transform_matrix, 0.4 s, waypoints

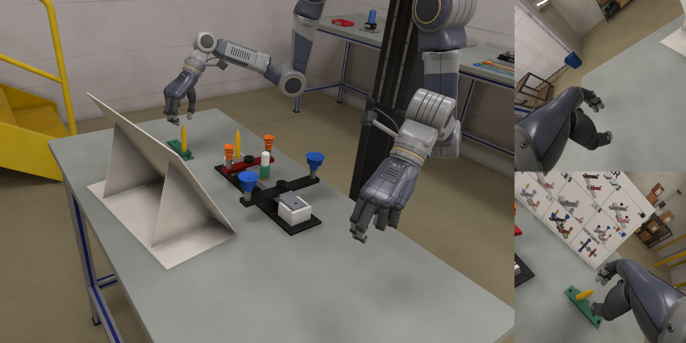R 472 -321 125, 0 0 -100, 96 29 0, 39, tips 15 20 124, 24 74 125, 7 74 125, -10 40 66, -21 39 60. L 421 396 164, 0 0 -100, -97 -24 0, 47, tips 15 -16 124, 23 -78 125, 7 -78 125, -10 -40 66, -22 -39 60. Base. Camera 962 792 635, -50 -71 -50, -83 55 5
right matrix: -0.288 0.958 0.002 0.472 0.958 0.288 0.001 -0.321 0.000 0.002 -1.000 0.125; gripper: 0.039; thumb: 0.015 0.020 0.124; index: 0.024 0.074 0.125; middle: 0.007 0.074 0.125; ring: -0.010 0.040 0.066; little: -0.021 0.039 0.060
left matrix: 0.236 -0.972 0.000 0.421 -0.972 -0.236 -0.001 0.396 0.001 0.000 -1.000 0.164; gripper: 0.047; thumb: 0.015 -0.016 0.124; index: 0.023 -0.078 0.125; middle: 0.007 -0.078 0.125; ring: -0.010 -0.040 0.066; little: -0.022 -0.039 0.060
base: 0.000 0.000 0.000

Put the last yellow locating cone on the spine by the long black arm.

right matrix: -0.289 0.957 0.001 0.474 0.957 0.289 0.001 -0.318 0.001 0.001 -1.000 0.052; index: 0.024 0.073 0.125
left matrix: 0.236 -0.972 0.000 0.421 -0.972 -0.236 0.000 0.396 0.000 0.000 -1.000 0.164; little: -0.021 -0.039 0.059
